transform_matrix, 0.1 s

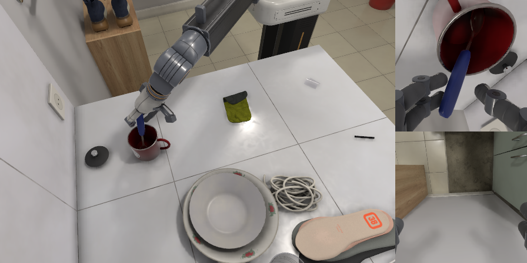R 668 46 257, 0 0 -100, 0 100 0, 126, tips 0 -75 146, 12 74 147, -12 74 147. L 668 572 109, 49 -23 -84, 77 56 30, 30, tips 0 24 146, 12 -23 147, -12 -23 147. Camera 599 1068 696, -12 -56 -82, -96 29 -6
right matrix: -1.000 0.000 -0.001 0.668 0.000 1.000 0.002 0.046 0.001 0.002 -1.000 0.257; gripper: 0.126; thumb: 0.000 -0.075 0.146; index: 0.012 0.074 0.147; middle: -0.012 0.074 0.147
left matrix: -0.402 0.773 0.491 0.668 0.796 0.560 -0.229 0.572 -0.452 0.298 -0.841 0.109; gripper: 0.030; thumb: 0.000 0.024 0.146; index: 0.012 -0.023 0.147; middle: -0.012 -0.023 0.147

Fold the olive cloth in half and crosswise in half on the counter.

right matrix: -1.000 0.000 0.000 0.668 0.000 1.000 0.001 0.046 0.000 0.001 -1.000 0.257
left matrix: -0.402 0.773 0.490 0.652 0.796 0.560 -0.230 0.573 -0.452 0.298 -0.841 0.126; gripper: 0.029
